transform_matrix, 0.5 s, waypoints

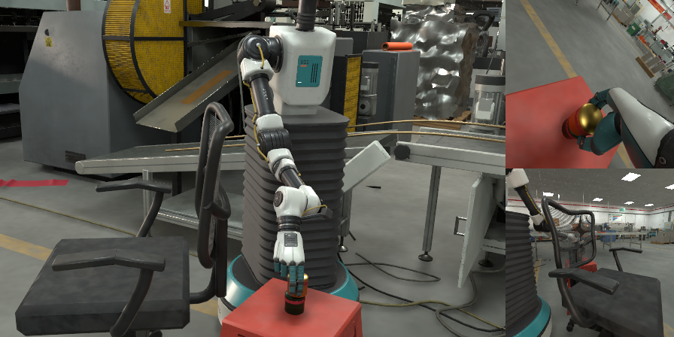R 638 -217 534, 0 0 -100, 97 -26 0, 46, tips 14 14 124, 24 77 125, 6 73 125, -10 43 56, -22 42 51. Camera 1766 -645 1165, -93 26 -26, 26 97 3
matrix: 0.262 0.965 -0.001 0.638 0.965 -0.262 0.003 -0.217 0.002 -0.002 -1.000 0.534; gripper: 0.046; thumb: 0.014 0.014 0.124; index: 0.024 0.077 0.125; middle: 0.006 0.073 0.125; ring: -0.010 0.043 0.056; little: -0.022 0.042 0.051

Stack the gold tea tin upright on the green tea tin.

matrix: 0.262 0.965 -0.005 0.637 0.965 -0.262 0.003 -0.216 0.002 -0.005 -1.000 0.535; gripper: 0.094; thumb: 0.015 -0.008 0.124; index: 0.024 0.102 0.125; middle: 0.006 0.101 0.125; ring: -0.010 0.041 0.064; little: -0.021 0.040 0.056
